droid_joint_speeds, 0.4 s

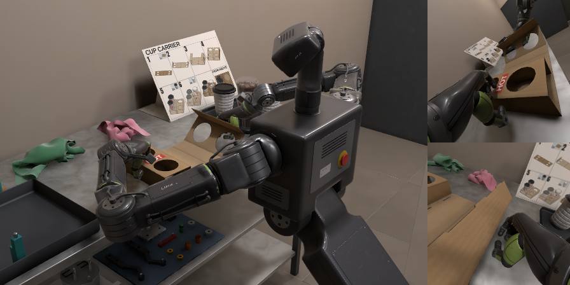R joints 91 68 -102 119 60 -40 72, 480 -190 22, 2 42 -91, 100 3 4, 3, tips 17 34 106, 18 60 108, 7 43 74, -10 40 66, -22 39 60. L joints 58 63 -61 106 112 -39 -40, 489 163 50, 20 -38 -90, -41 80 -43, 29, tips 16 -16 107, 16 -77 107, 6 -43 74, -10 -40 66, -21 -39 60. Torso joints 305. Base. Camera -650 1088 842, 61 -66 -44, -74 -67 0

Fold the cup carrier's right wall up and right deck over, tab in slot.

[-0.02, -0.01, -0.01, 0.00, -0.05, 0.01, 0.05, 0.97, 0.000, 0.000, 0.000, 0.000, 0.000, 0.000, 0.000, 0.000, 0.000, 0.000, 0.000, 0.000, 0.000, 0.000, 0.000, 0.00, 0.00, 0.00, 0.00, 0.00, 0.00, 0.00, 0.69, 0.000, 0.000, 0.000, 0.000, 0.000, 0.000, 0.000, 0.000, 0.000, 0.000, 0.000, 0.000, 0.000, 0.000, 0.000, 0.000, 0.000, 0.000, 0.000]
